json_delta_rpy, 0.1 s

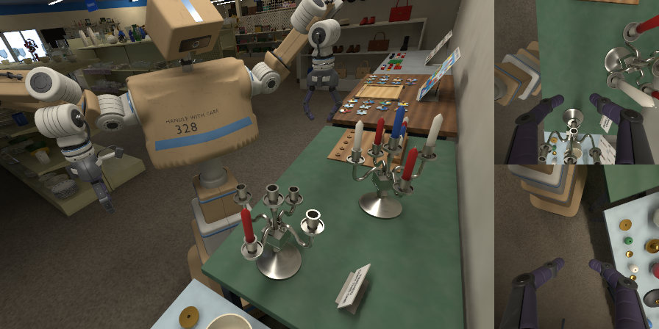R 285 -330 260, 0 0 -100, 98 22 0, 38, tips 0 -28 146, 0 27 147. L 292 340 335, 0 0 -100, 77 64 0, 40, tips 0 29 146, 0 -28 147. Base. Camera 895 -125 637, -81 26 -53, 38 92 -12

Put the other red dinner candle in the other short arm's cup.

{"right": {"position": {"x": 0.2, "y": -0.4, "z": -0.2}}, "left": {"position": {"x": 0.2, "y": -0.5, "z": 0.1}}, "base": {"forward": -13.7, "left": 23.7, "turn_left": 0.3}}
